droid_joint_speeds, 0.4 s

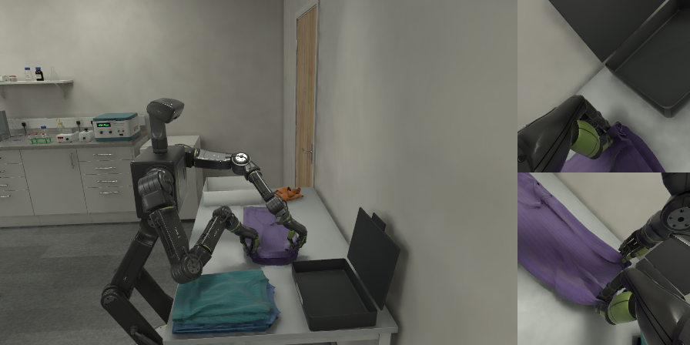R joints 22 29 -56 126 4 -86 51, 386 -64 62, 6 1 -100, 98 21 6, 2, tips 16 37 125, 21 52 126, 6 54 126, -12 47 122, -28 49 109. L joints 86 -4 -119 59 62 -49 78, 597 -65 61, -3 1 -100, -99 10 3, 1, tips 14 -30 124, 21 -46 124, 2 -46 125, -13 -47 122, -28 -49 109. Torso joints 466. Base. Camera 383 -1456 852, 3 95 -30, 100 -4 -2

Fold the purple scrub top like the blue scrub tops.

[0.02, -0.02, -0.01, 0.01, 0.02, -0.01, -0.02, 1.00, 0.000, 0.000, 0.000, 0.000, 0.000, 0.000, 0.000, 0.000, 0.000, 0.000, 0.000, 0.000, 0.000, 0.000, 0.000, 0.02, 0.04, 0.01, 0.05, 0.00, 0.01, -0.03, 0.99, 0.000, 0.000, 0.000, 0.000, 0.000, 0.000, 0.000, 0.000, 0.000, 0.000, 0.000, 0.000, 0.000, 0.000, 0.000, 0.000, 0.000, 0.000, 0.000]
